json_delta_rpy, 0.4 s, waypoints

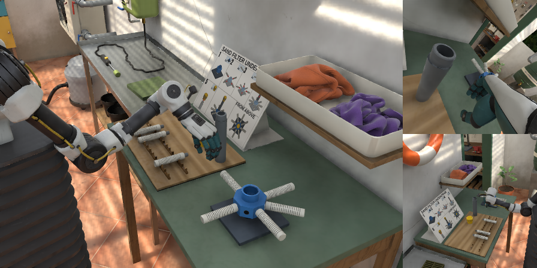R 514 -325 113, 3 -7 -100, 32 -95 8, 36, tips 16 21 124, 21 72 125, 4 72 125, -12 73 122, -27 75 109. Base. Camera -197 -1103 832, 56 64 -53, 75 -67 -1

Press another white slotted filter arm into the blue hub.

{"arm": {"position": {"x": 0.8, "y": -1.7, "z": -0.5}, "grip": 0.38, "thumb": {"thumb_x": 0.1, "thumb_y": -0.4, "thumb_z": 0.0}, "index": {"index_x": 0.0, "index_y": -0.1, "index_z": 0.0}, "middle": {"middle_x": 0.0, "middle_y": -0.1, "middle_z": 0.0}, "little": {"little_x": 0.1, "little_y": 0.0, "little_z": 0.0}}, "base": {"forward": -40.2, "left": 58.2, "turn_left": 0.2}}
